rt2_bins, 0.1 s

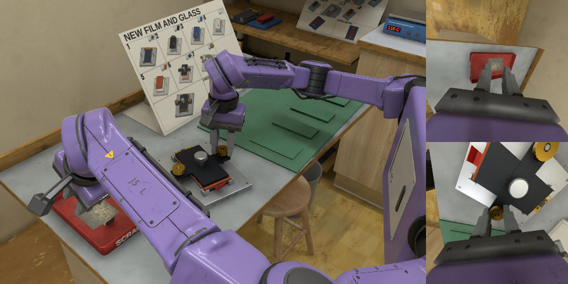R 509 -108 61, 0 0 -100, 100 7 0, 29. L 672 237 159, 46 -20 -86, 79 -34 50, 26. Base. Camera 287 637 654, 25 -76 -59, -95 -31 0

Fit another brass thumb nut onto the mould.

0 128 128 128 128 128 86 208 128 128 128 128 128 128 184 128 128 128
